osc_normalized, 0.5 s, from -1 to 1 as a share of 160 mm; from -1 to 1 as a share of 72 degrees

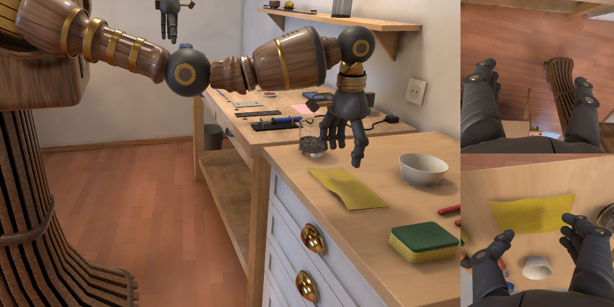R 729 -432 987, 5 0 -100, 1 100 0, 80, tips 0 -49 145, 23 48 147, 0 48 147, -23 48 147. L 435 370 1152, 0 0 -100, 0 -100 0, 126, tips 0 76 145, 23 -74 147, 0 -74 147, -23 -74 147. Camera 280 -1101 1315, 24 88 -41, 97 -25 1

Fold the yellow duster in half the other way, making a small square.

[-0.007, 0.007, -0.090, 0.002, 0.007, 0.000, -0.27, 0.000, 0.000, 0.000, 0.000, 0.000, 0.000, 0.000, 0.000, 0.000, 0.000, 0.000, 0.000, 0.000, 0.000, 0.000, 0.000, 0.000, 0.000, -1.00, 0.000, 0.000, 0.000, 0.000, 0.000, 0.000, 0.000, 0.000, 0.000, 0.000, 0.000, 0.000]
